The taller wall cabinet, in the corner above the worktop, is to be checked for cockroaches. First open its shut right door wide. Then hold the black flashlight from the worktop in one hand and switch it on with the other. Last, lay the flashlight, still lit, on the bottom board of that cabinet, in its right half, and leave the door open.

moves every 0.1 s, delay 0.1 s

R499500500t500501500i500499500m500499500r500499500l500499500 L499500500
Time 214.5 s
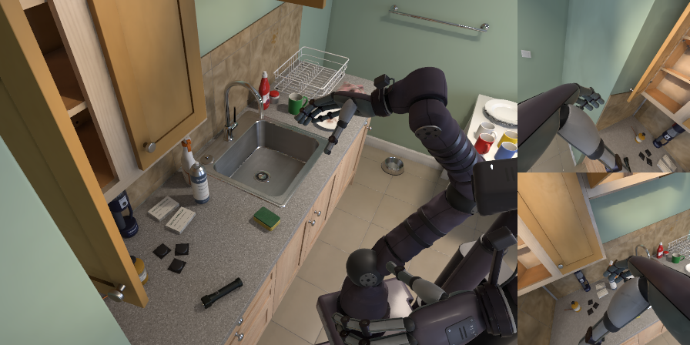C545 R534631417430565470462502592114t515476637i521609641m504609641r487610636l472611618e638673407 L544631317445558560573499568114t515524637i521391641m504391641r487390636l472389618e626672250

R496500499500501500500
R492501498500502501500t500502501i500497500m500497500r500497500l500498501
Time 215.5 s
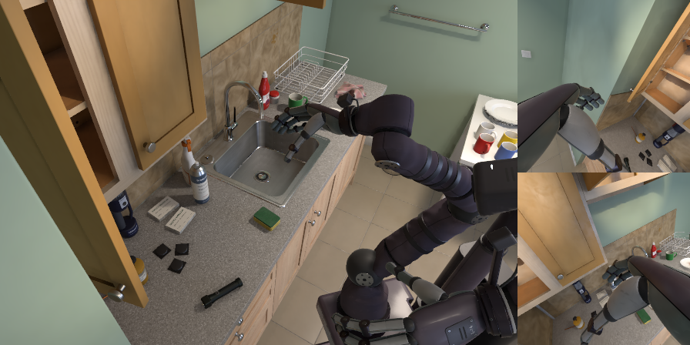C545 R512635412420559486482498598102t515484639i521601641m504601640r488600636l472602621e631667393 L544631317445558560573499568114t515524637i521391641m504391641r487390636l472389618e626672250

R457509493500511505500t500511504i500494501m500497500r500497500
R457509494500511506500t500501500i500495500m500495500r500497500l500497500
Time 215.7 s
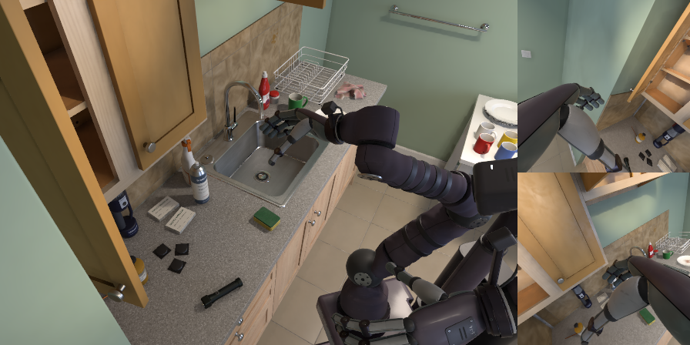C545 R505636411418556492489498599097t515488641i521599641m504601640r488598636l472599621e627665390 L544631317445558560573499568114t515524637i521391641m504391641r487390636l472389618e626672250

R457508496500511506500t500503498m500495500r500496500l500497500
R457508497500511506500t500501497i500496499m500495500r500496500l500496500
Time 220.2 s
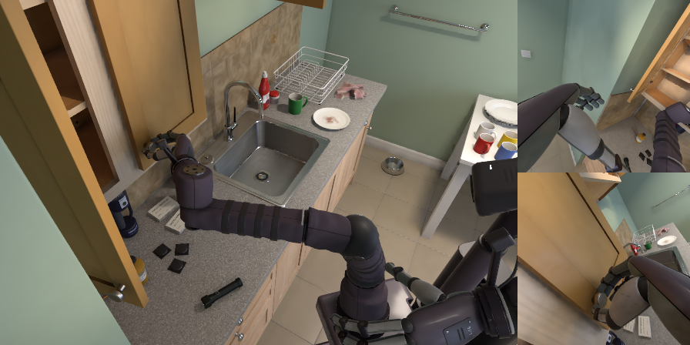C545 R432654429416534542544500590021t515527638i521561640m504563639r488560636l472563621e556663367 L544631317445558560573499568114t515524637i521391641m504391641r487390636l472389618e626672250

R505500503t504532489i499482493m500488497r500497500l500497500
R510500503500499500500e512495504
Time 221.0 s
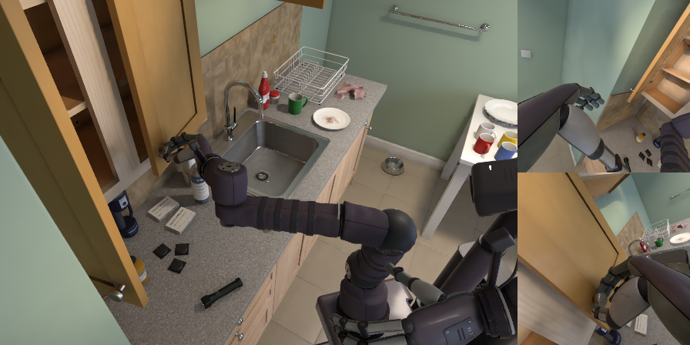C545 R448654424409534522523500597020t515527639i521560640m504563640r488557636l472560621e582658367 L544631317445558560573499568114t515524637i521391641m504391641r487390636l472389618e626672250

R562500507499478500500e582501522
R559500510500479500500e576505531
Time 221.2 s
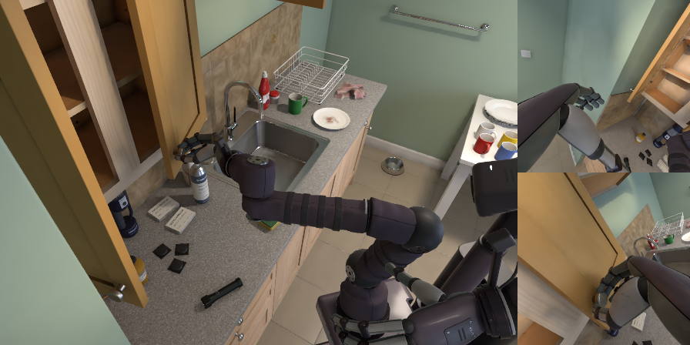C545 R458654424406534509509500600020t514527639i521560640m504563640r488557636l472560621e596658370 L544631317445558560574499568114t515524637i521391641m504391641r487390636l472389618e626672250

R556500514500480500500
R555500518500480500500t504528490
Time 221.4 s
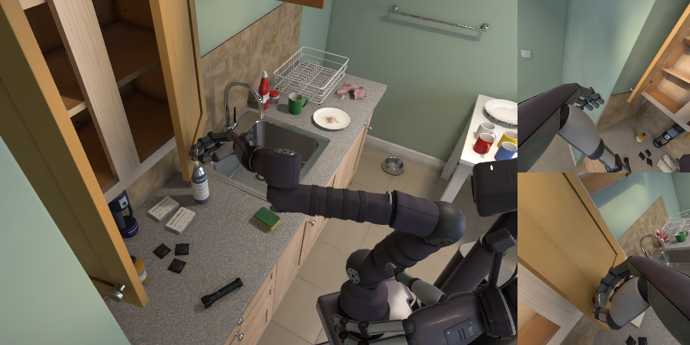C545 R468654424406534497497500600020t514527639i521560640m504563640r488557636l472560621e608659376 L544631317445558560574499568114t515524637i521391641m504391641r487390636l472389618e626672250

R555500522500479500500
R556500527500478500500e559522559
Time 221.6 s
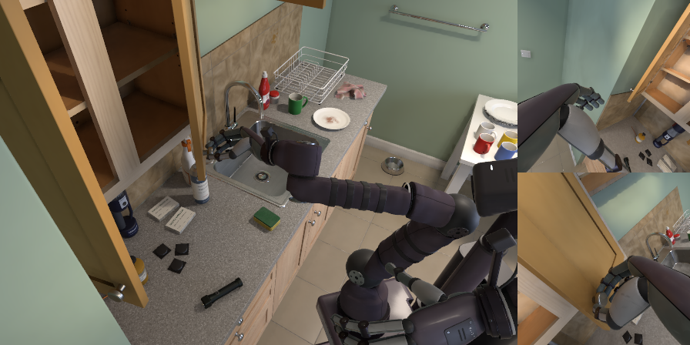C545 R477654426407534485484500599020t514527639i521560640m504563640r488557636l472560621e619662385 L544631317445558560574499568114t515524637i521391641m504391641r487390636l472389618e626672250

R556500531500478500500e553527561
R554500536500477500500e545531563
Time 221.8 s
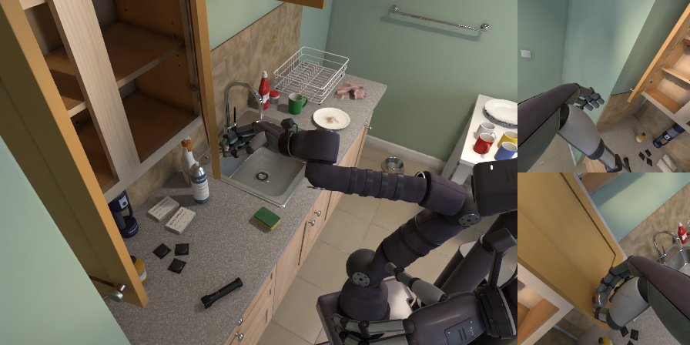C545 R486654430410534472471500596020t514527638i521560640m504563640r488557636l472560621e629666396 L544631317445558560574499568114t515524637i521391641m504391641r487390636l472389618e626672250

R551500539500477500500e537535570
R547500542500476500500
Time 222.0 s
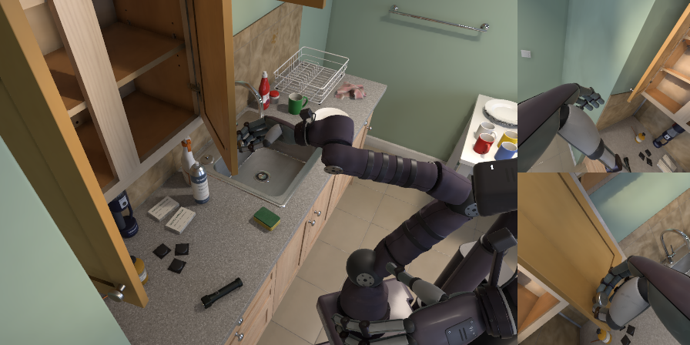C545 R496654435415534460458500591009t515533637i520554638m504561640r488557636l472560621e636672407 L544631317445558560574499568114t515524637i521391641m504391641r487390636l472389618e626672250

R543501545500476500500t503524492i499488496m500489496r500497500l500497500
R539502548501476500500t503522493i500489497
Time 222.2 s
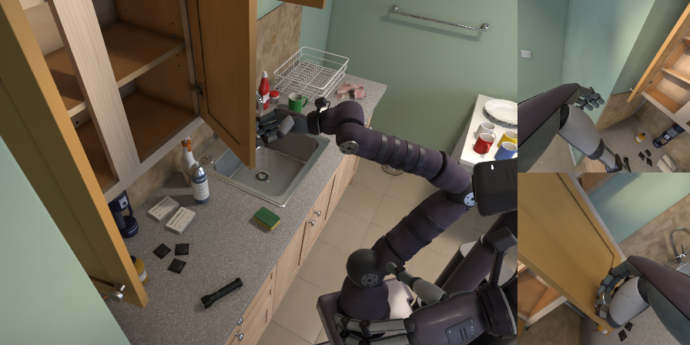C545 R504653441421534449446500584009t515534637i520554638m504562641r488556636l472559621e640679421 L545631317445558560574499568114t515524637i521391641m504391641r487390636l472389618e626672250

R535502550501476500500t503520493
R529502548500478500500t503516495i500492497m500490496
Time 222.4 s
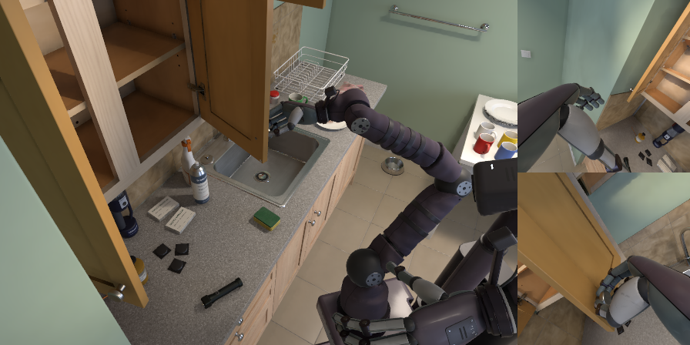C545 R511654449429534438434500576009t515534637i521554639m504562642r488554636l472557621e640687435 L545631317445558560574499568114t515524637i521391641m504391641r487390636l472389618e626672250

R522502543500481499500t502511497i499495498m500493497
R515503532500486499500t501504499i499498499m500497499
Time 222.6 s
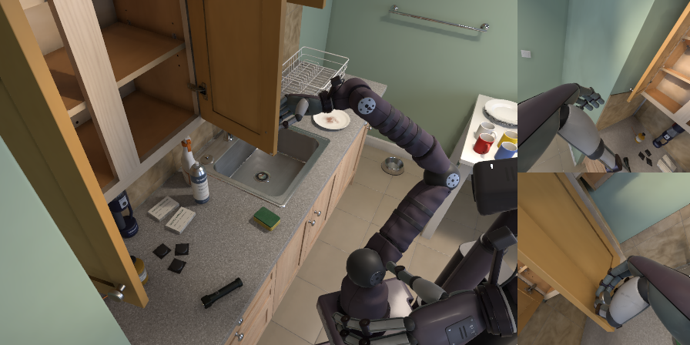C545 R516654456437533430426500567009t515534637i521554639m504562642r488554636l472557621e637692445 L545631318445558560573499568114t515524637i521391641m504391641r487390636l472389618e626672250

R509503522501491499500t500499500i500501500m500501500r500501500l500501500
R504503512501495500500t500497500i500503500m500503499r500504500l500504500
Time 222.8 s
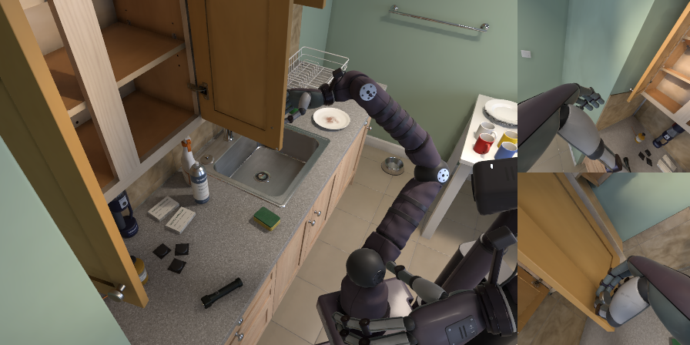C545 R518654460442534426421500562010t516534637i521555639m504563642r488554636l472557621e634694450 L544631318445558560573499568114t515524637i521391641m504391641r487390636l472389618e626672250

Rt500494501i500505500m500504499r500506500l500506500
Rt499480502i500515501m500511498r500515500l500511500
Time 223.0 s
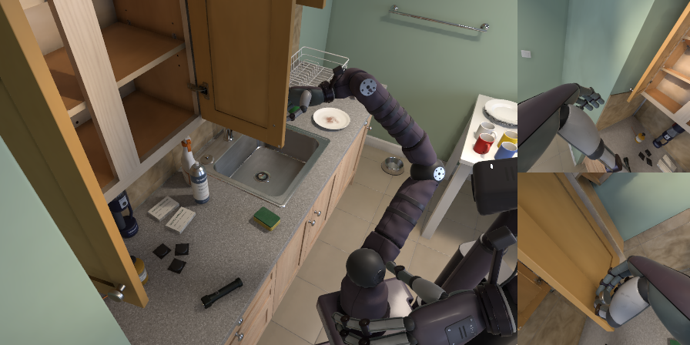C545 R519654461443534425420500560014t517533636i521558639m504566642r488558636l472561621e634695451 L544631318445558560573499568114t515524637i521391641m504391641r487390636l472389618e626672250

R499501500500500499500t498476503i499517501m500510499r500511500l500510500
Rt498479502m500503500r500509500l500510500
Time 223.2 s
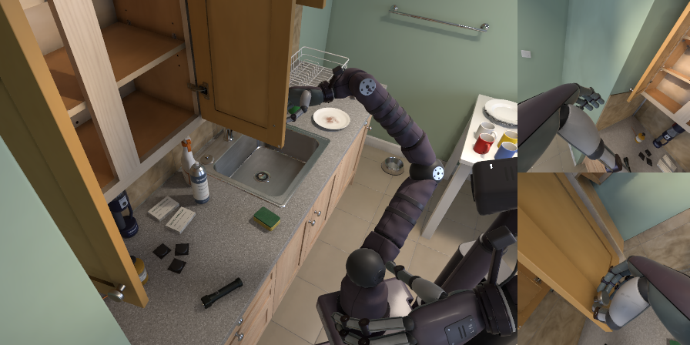C545 R518654462443534425420500560040t515517639i521570640m504574640r488568636l472568621e634695451 L544631318445558560573499568114t515524637i521391641m504391641r487390636l472389618e626672250

Rt500495501i500502501m500497500r500503500
Rt500502500i500497501
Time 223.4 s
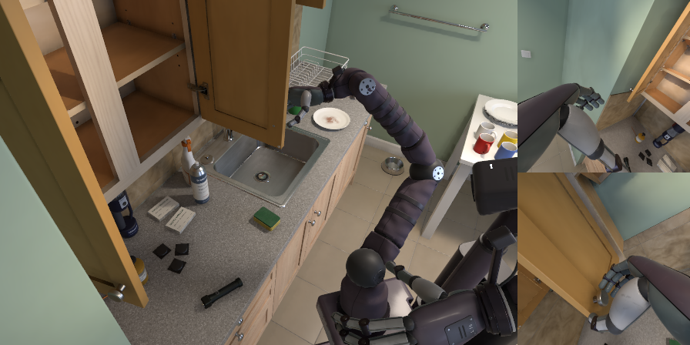C545 R519654462444534425420500560049t515509640i521574640m504572641r488571636l472573621e633695451 L544631318445558560573499568114t515524637i521391641m504391641r487390636l472389618e626672250

Rt500504500
hold
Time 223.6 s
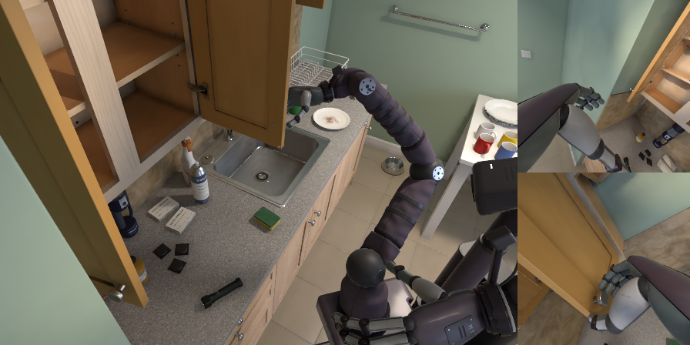C545 R519654462444534425420500560044t515512639i521571641m504571641r488571636l472574621e633695451 L544631318445558560573499568114t515524637i521391641m504391641r487390636l472389618e626672250

R499499498t500501500
hold
hold
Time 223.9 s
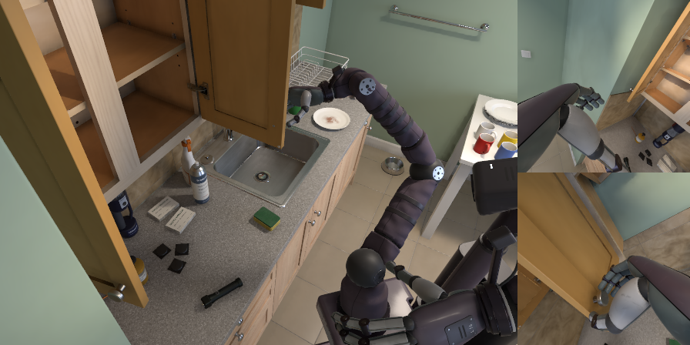C545 R518654461444534425420500560043t515513639i521571641m504571641r488571636l472574621e633695451 L544631318445558560573499568114t515524637i521391641m504391641r487390636l472389618e626672250

R499500498
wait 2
R499499499
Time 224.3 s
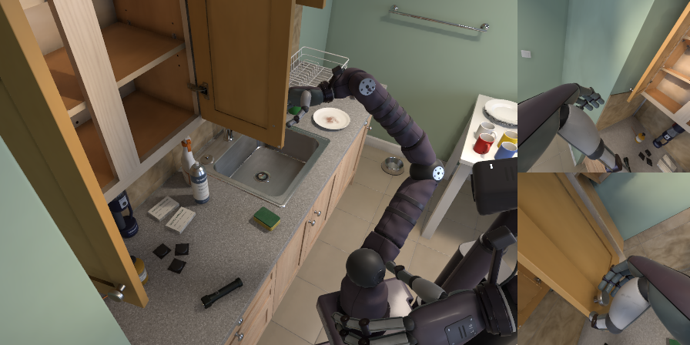C545 R518654461444534425420500560043t515513639i521571641m504571641r488571636l472574621e633695451 L544631318445558560573499568114t515524637i521391641m504391641r487390636l472389618e626672250

R500499500t500499500i500501500m500501500r500501500l500501500 L497500500
R503497504500502500500 L491499501500501501500
R508496509500505500500t500497500i500503500m500503500r500503500l500503500 L480498502499502501500
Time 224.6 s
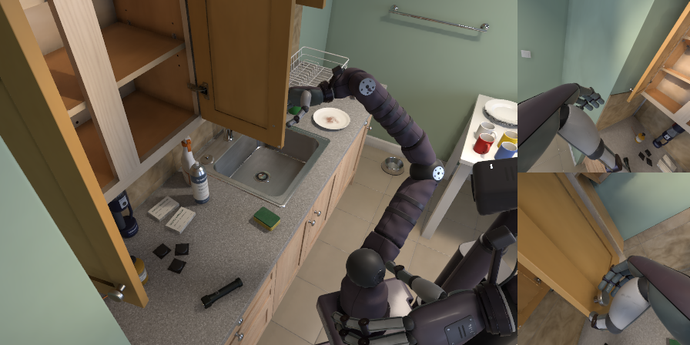C545 R519654462443534425420500560044t515513639i521571641m504571641r488572636l472575621e634695451 L544631318445558560574500568114t515524637i521391641m504391641r487390636l472389618e626672250

R514495517500508500500l500502500e509501493 L463496505499504503500
R517502522501509499500 L448495507498506504500
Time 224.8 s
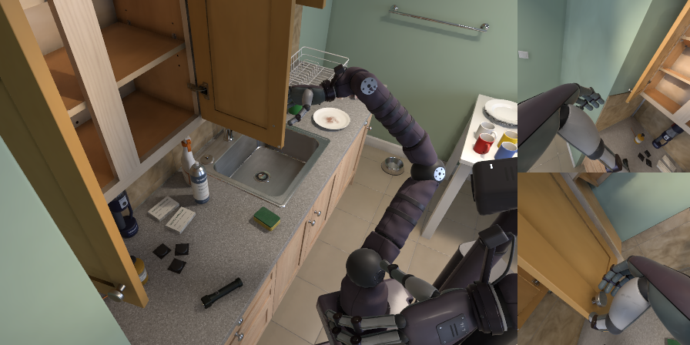C545 R521653464440534428423500564048t515511639i521573641m504573641r488574636l472576621e635695449 L539630319446558561575501566114t515524637i521391641m504391641r487390636l472389618e625670251

R514523525502507496500 L438496508498507505500
R508545524503504494500l500501500 L433497506498508505500
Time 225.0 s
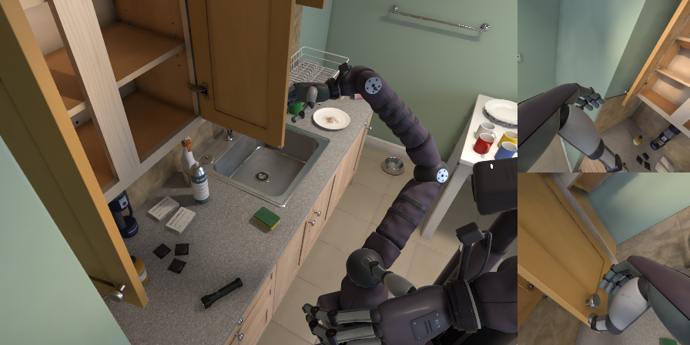C545 R523655469437536431426501568049t515510639i521574641m504574641r488574636l472577621e637696448 L529629320447558562578504563114t515524637i521391641m504391641r487390636l472389618e623668254

R502561523503501492500e512518503 L431500503498508506500
R497566520504500492500e509519506 L431504500498508506500
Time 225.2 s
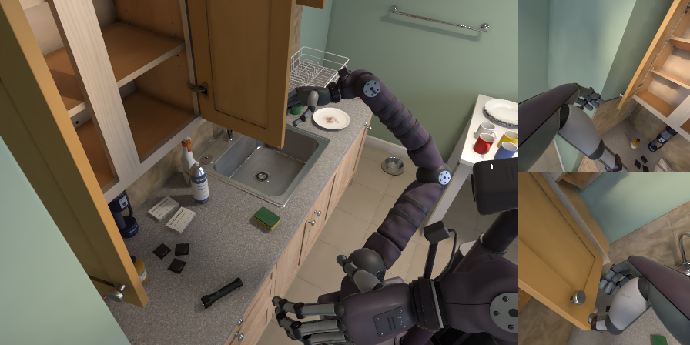C545 R524665473438539432427503569049t515510639i521574641m504574641r488574636l472577621e639698448 L518629322448557564581507559114t515524637i521391641m504391641r487390636l472389618e620665258

R491567516504500491500e506515505 L432511494498508506500
R486567512504500491500t500499500i500501500m500501500r500501500e503510504 L437520489498508506500
